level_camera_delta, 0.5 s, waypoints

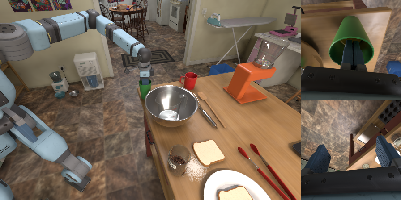R -271 234 118, 0 100 0, 49 0 87, 94. L -34 486 699, 0 100 0, -1 0 100, 1. Camera 592, -1 66 75, 100 1 0

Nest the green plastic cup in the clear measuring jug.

R500500500 L500497500500500500540
